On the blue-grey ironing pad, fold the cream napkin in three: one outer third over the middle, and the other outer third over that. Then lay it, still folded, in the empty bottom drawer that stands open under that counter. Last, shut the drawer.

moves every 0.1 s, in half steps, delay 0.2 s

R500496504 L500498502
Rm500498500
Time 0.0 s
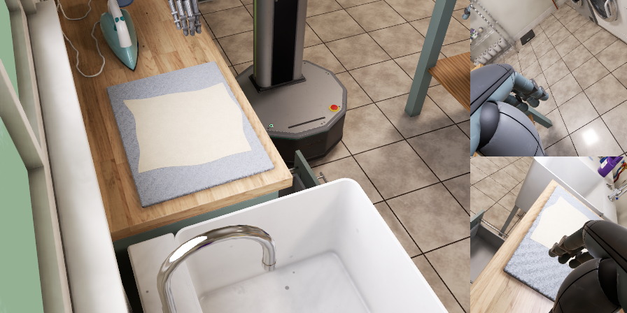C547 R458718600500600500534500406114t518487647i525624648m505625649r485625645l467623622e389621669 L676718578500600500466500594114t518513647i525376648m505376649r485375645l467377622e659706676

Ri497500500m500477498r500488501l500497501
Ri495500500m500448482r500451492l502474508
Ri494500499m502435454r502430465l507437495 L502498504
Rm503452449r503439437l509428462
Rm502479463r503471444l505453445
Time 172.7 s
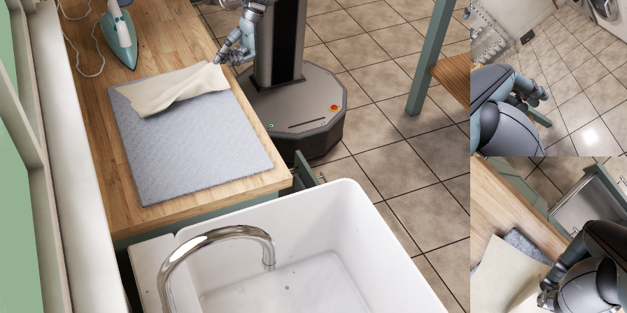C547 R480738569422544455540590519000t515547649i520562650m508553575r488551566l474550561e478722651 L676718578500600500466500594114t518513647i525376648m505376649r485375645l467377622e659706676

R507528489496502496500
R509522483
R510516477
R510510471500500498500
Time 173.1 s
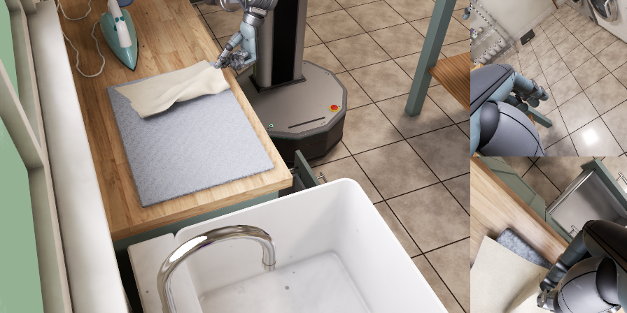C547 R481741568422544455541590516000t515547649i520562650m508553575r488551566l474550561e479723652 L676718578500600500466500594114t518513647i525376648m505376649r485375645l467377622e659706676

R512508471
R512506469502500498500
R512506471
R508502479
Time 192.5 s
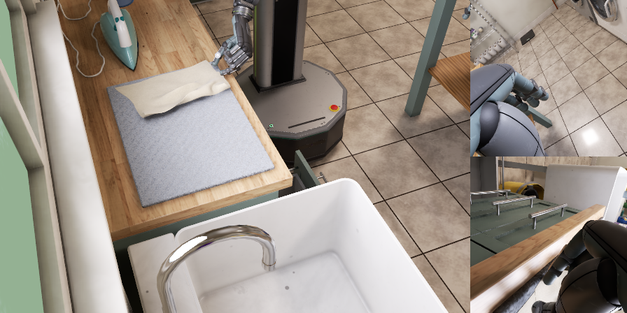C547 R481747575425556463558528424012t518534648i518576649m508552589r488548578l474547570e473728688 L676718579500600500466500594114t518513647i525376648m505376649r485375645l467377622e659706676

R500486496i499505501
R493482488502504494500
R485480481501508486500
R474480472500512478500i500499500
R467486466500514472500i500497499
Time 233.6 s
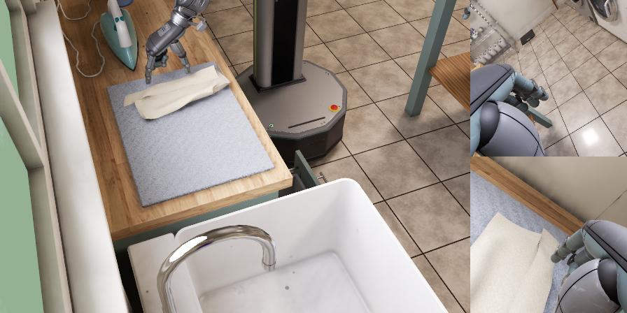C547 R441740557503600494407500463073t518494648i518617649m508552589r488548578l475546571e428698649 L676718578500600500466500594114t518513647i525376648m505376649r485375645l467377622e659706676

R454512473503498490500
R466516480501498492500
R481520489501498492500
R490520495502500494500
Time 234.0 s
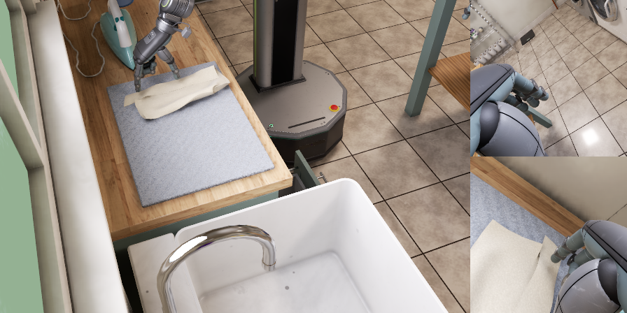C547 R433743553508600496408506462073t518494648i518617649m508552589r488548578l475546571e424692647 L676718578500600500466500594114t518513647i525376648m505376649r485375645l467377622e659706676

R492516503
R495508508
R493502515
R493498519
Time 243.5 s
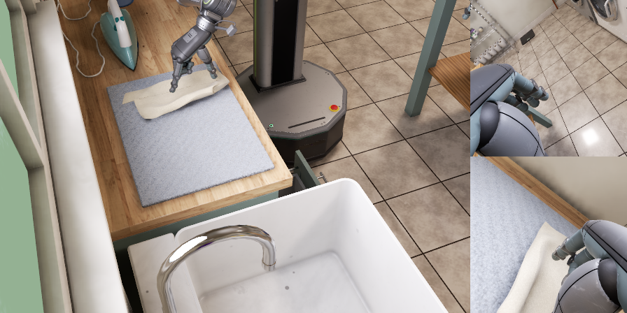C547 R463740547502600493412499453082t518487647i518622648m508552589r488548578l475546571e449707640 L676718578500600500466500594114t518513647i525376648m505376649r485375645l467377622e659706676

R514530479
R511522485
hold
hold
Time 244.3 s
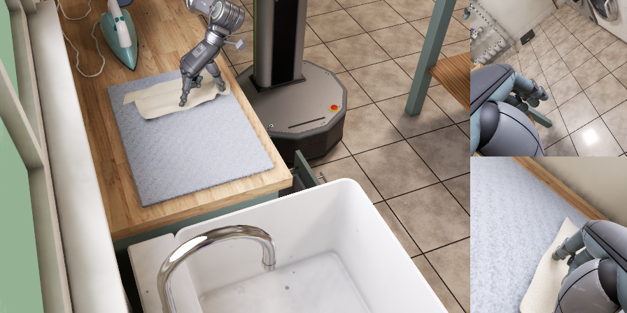C547 R468748542503600493413499452082t518487647i518622648m508552589r488548578l475546571e457710638 L676718578500600500466500594114t518513647i525376648m505376649r485375645l467377622e659706677

hold
hold
Rt501500500
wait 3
Rt500500499
hold
Rt500501499
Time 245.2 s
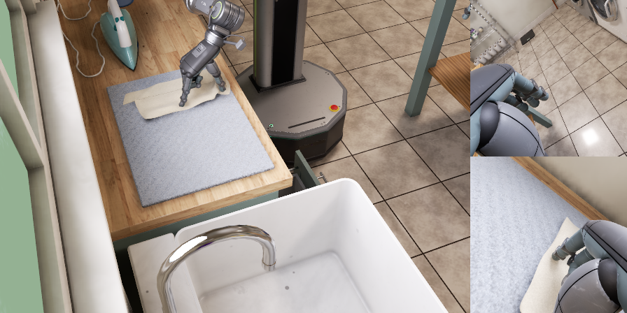C547 R468748542503600493412499452082t518487647i518622648m508552589r488548578l475546571e457710638 L676718578500600500466500594114t518513647i525376648m505376649r485375645l467377622e659706677

Rt500500501
hold
hold
hold
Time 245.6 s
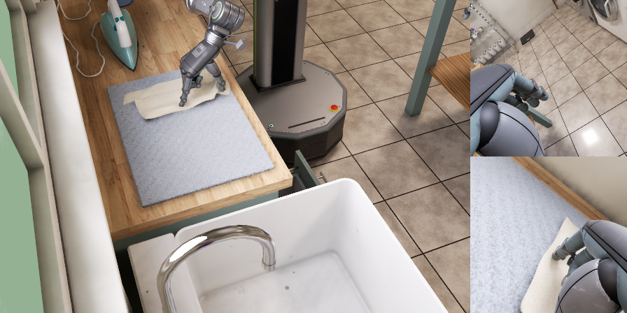C547 R468748542503600493412499452082t518487646i518622648m508552589r488548578l475546571e457710638 L676718578500600500466500594114t518513647i525376648m505376649r485375645l467377622e659706676

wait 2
R496490500505500490500
R494484500512498479500
R490478501516492475500
R488478505516486475500
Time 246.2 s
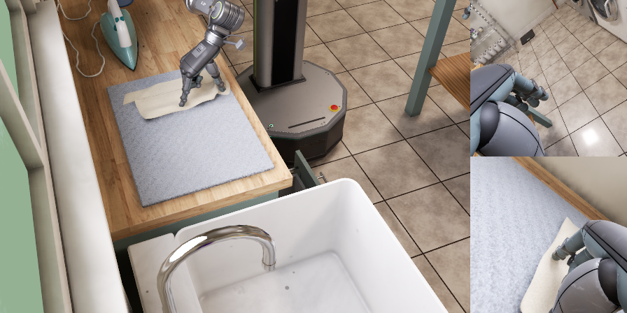C547 R468748542504600494412500452082t518487647i518622648m508552589r488548578l475546571e456710638 L676718578500600500466500594114t518513647i525376648m505376649r485375645l467377622e659706677

R487482509512478479500
R487486511509472485500
R487490515507466489500
R487490515505464492500
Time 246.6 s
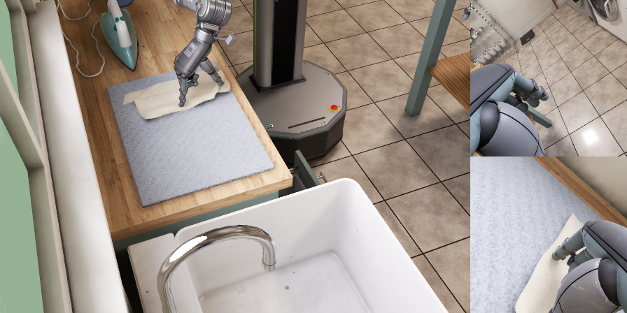C547 R466745542516599503416515447082t518487647i518622648m508552589r488548578l475546571e447703635 L676718578500600500466500594114t518513647i525376648m505376649r485375645l467377622e659706677

R489492513504474494500
R495494508502484496500
R498496504
hold
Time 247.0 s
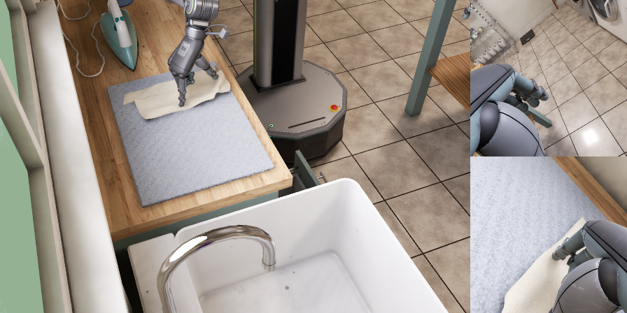C547 R464744545520597509428521434082t518487647i518622648m508552589r488548578l475546571e439699637 L676718578500600500466500594114t518513647i525376648m505376649r485375645l467377622e659706677

hold
hold
R511492507491502511500t500503501i500496501
R521488512482504521500t500505501
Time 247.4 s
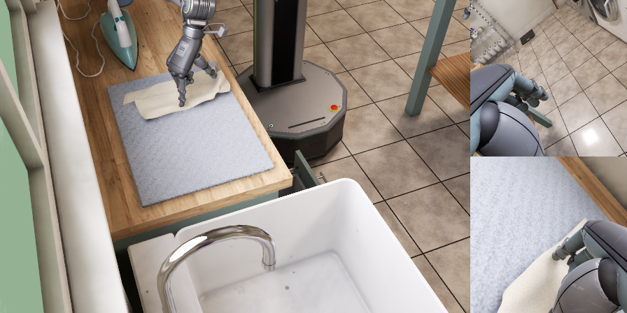C547 R464744545521597510430522432082t518487647i518622648m508552589r488548578l475546571e438699637 L676718578500600500466500594114t518513647i525376648m505376649r485375645l467377622e659706677

R531498514476508526500
R533512514476512526500t500501500i500502499
R529524510481512519500t500507502i500496501m500499498r500500499l500501499
R523526506487510513500t500501500i500505499m499499500r500501500l500501500
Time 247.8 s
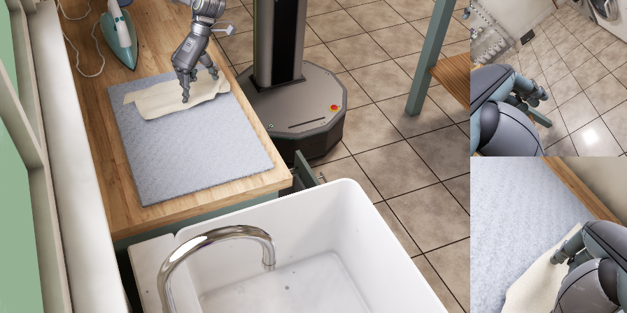C547 R466743546512599502427510432073t518492648i518614651m508552589r488548578l475546571e442703640 L676718578500600500466500594114t518513647i525376648m505376649r485375645l467377622e659706676

R512520503t500504501i500504499
R506510504496502504500t500512501i500493501m500500498r500500498l500500498
Rt500524502i501478503m500500496r500500496l501500497
Rt501528502i501475502
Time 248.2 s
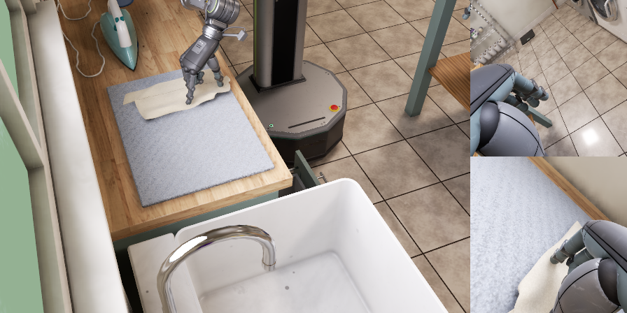C547 R469747546505600494423500436070t518495649i518615650m507551588r488548578l475547571e451711644 L676718578500600500466500594114t518513647i525376648m505376649r485375645l467377622e659706676

Rt501519500i501485500m500500496r500500497l501501497
Rt500508500i500498500m500500496r500500497l501501497
Rt500525494i500486494l500500498
R502504500500504500500t500518496i500491495m500500499
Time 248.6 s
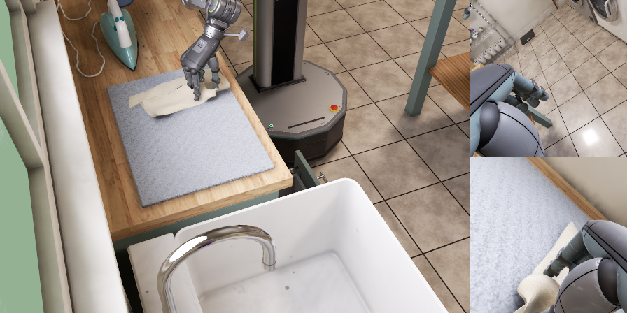C547 R470747546504600494423499436034t519518651i519587653m507552583r488548574l475548567e452711644 L676718579500600500466500594114t518513647i525376648m505376649r485375645l467377622e659706676

R506504500500510500500t499494500i499510498m500500503r500500502l501500502
R512500501500516500500t500460501i499539499m500501504r500501504l501498503
R516498501500520500500t500459501i499544499m500501505r500500504l501498504
R514502499500518500500t501464496i500535495m500500505l500499503
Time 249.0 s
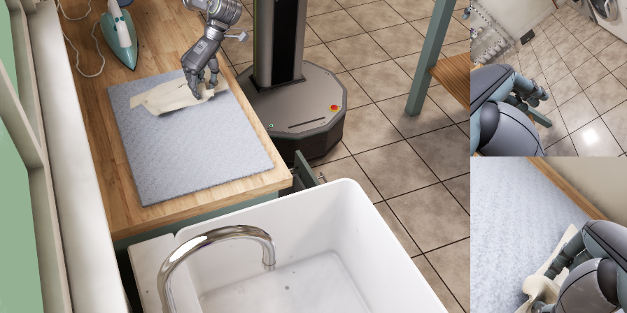C547 R470747546504600494422499438024t518527649i518585650m507551583r488548573l475547566e453711644 L676718578500600500466500594114t518513647i525376648m505376649r485375645l467377622e659706676

R512502497500518500500t501471492i500513497r500500503
R508500497t501479492i500502499l500501501
R504498500500508500500t500490496i500497501l500501501
R502496502t499505502
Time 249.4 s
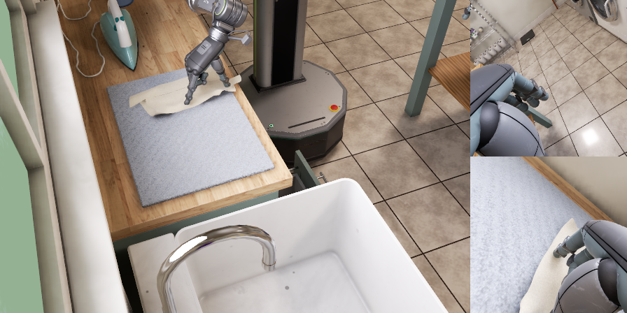C547 R472748545503600493416499446089t519482645i518627647m507552588r489548578l475546570e457712641 L676718578500600500466500594114t518513647i525376648m505376649r485375645l467377622e659706676

Rt502510504
Rt500510504
hold
hold
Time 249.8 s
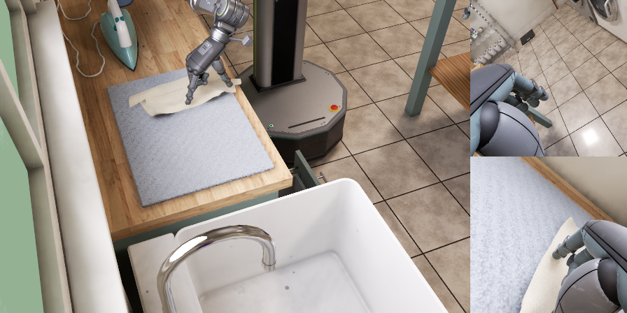C547 R472748545503600494415499448087t519483645i518624648m507552589r489548579l475547571e459712640 L676718578500600500466500594114t518513647i525376648m505376649r485375645l467377622e659706677

hold
Rt499502500
R500494502
R500480502
R494464502
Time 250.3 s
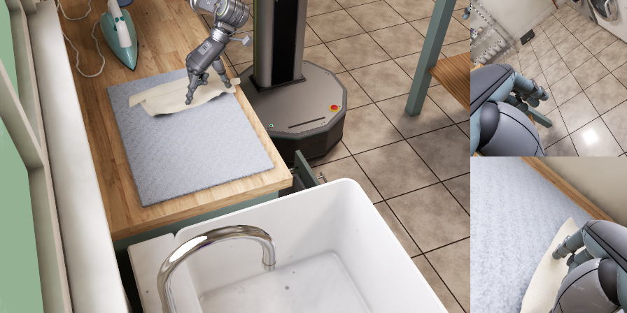C547 R472747545503600494415500448084t518486647i518624648m507552589r489548579l475547571e459712640 L676718578500600500466500594114t518513647i525376648m505376649r485375645l467377622e659706677

R478450500t500499500
R452446500502502500500
R419452496500506500500
R393462496502510500500
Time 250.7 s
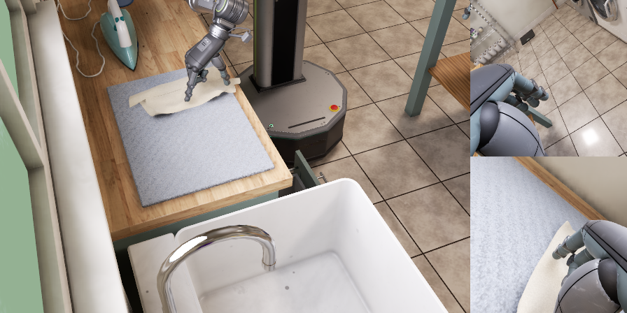C547 R471744545503600493415499448082t517488647i518624648m507552589r489548579l475547571e457711639 L676718578500600500466500594114t518513647i525376648m505376649r485375645l467377622e659706676

R375470495500512500500
R367474494500514498500
R365478494502512496500
R365484494502512494500
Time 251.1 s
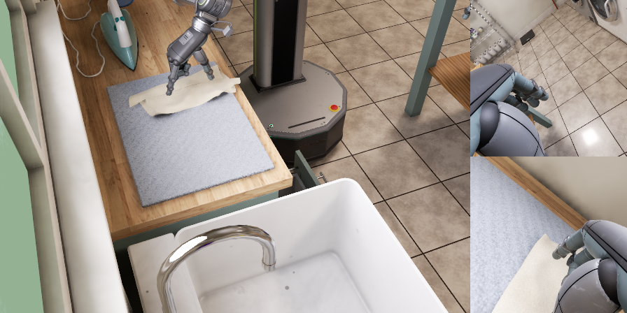C547 R457738544503600494413500451083t518487647i518624648m507552589r489548579l475547571e443703638 L676718578500600500466500594114t518513647i525376648m505376649r485375645l467377622e659706677

R375488493504510494500
R391492494502508494500
R426494498502504496500
R460496501
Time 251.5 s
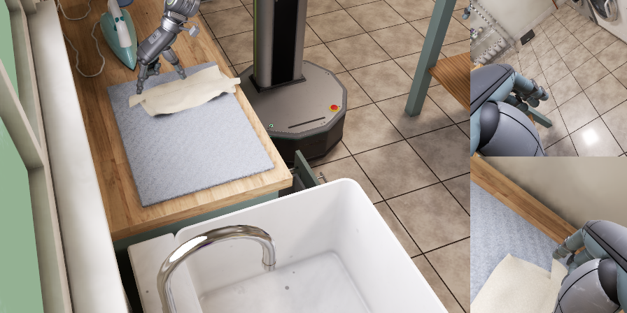C547 R436735542506600495410503457083t518487647i518624648m507552589r489548579l475547571e427690638 L676718578500600500466500594114t518513647i525376648m505376649r485375645l467377622e659706677

hold
hold
hold
hold
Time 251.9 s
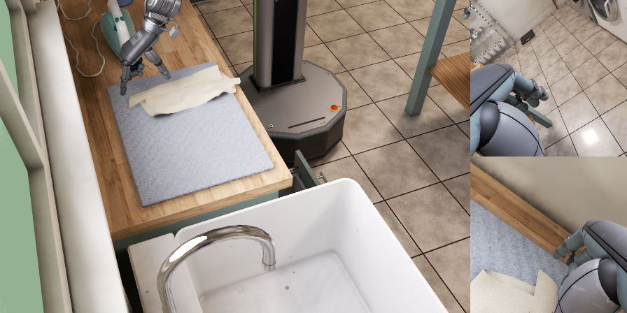C547 R427735542508600496409505459083t518487647i518624648m507552589r489548579l475547571e422685639 L676718578500600500466500594114t518513647i525376648m505376649r485375645l467377622e659706677

hold
hold
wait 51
R490502501498494498500t500508501i500492501
R482506499498488498500t500512501i500488501
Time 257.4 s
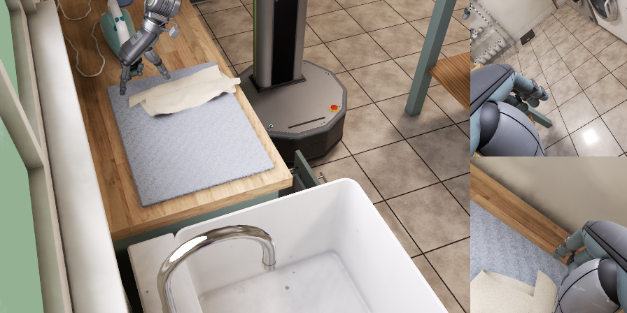C547 R427735542507600496409505459083t518487647i518624648m507552589r489548579l475547571e422685639 L676718578500600500466500594114t518513647i525376648m505376649r485375645l467377622e659706677

R472510498498482496500t500514501i500487501
R470512498496478496500t500512500i500489500
R470512498496478496500t500511500i500490500
R470510498494478496500t500511500i500489500
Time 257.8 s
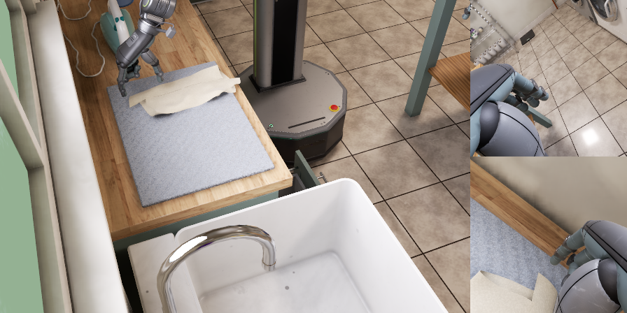C547 R424737541509600496412506453063t518500648i518611649m507552589r489548579l475547571e420684640 L676718578500600500466500594114t518513647i525376648m505376649r485375645l467377622e659706677

R470510498496478496500t500511500i500489500
R470510498494478496500t500512500i500489500
R468510498496478496500t500511500i500489500
R470510498496478496500t500510500i500489500
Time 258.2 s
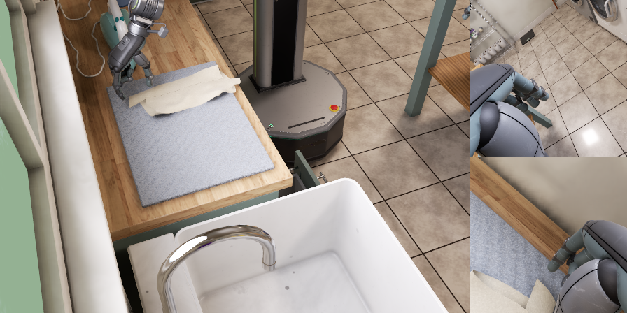C547 R419739540512599495419506442043t518513648i518597649m507552589r489548579l475547571e416681644 L676718578500600500466500594114t518513647i525376648m505376649r485375645l467377622e659706677

R478506500496484498500t500509500i500489500
Rt500509500i500496500
Rt500507500i500496500
Rt500503500i499496500
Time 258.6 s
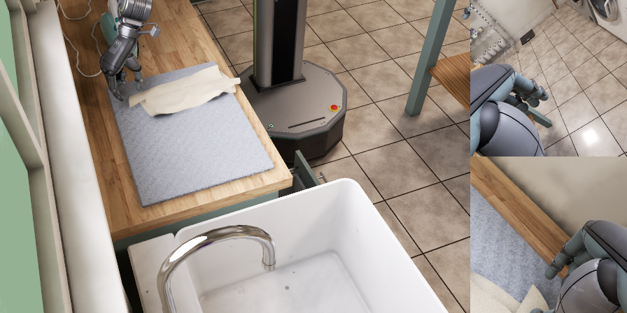C547 R415741540514599494425507434024t518526648i518584649m507552589r489548579l475547571e412678646 L676718578500600500466500594114t518513647i525376648m505376649r485375645l467377622e659706677

Rt501499500i500499500
Rt501508498i501491498m500500498r500500498l500500499
Rt500501500i500498500m500501500r500499500l500499500
Rt500505499i500495499
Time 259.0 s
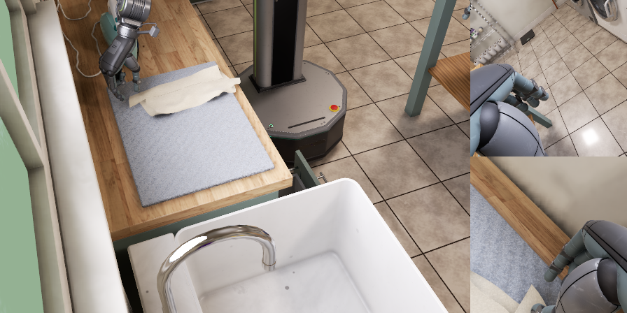C547 R414741540514599494426506433019t518530648i518582649m507552589r489548579l475547571e412677647 L676718578500600500466500594114t518513647i525376648m505376649r485375645l467377622e659706677

Rt501512497i502488497m500500497r500500498l500500498
Rt500498501i500501501m500500501r499500500l500501500
hold
Ri498509502r500500502
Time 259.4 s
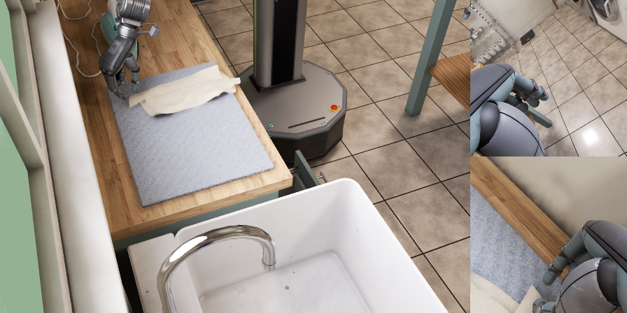C547 R414741540514599494426506433004t519540646i520571647m508552586r489548577l474546570e412677647 L676718578500600500466500594114t518513647i525376648m505376649r485375645l467377622e659706677

R502496502l501500501
hold
hold
R502496504
hold
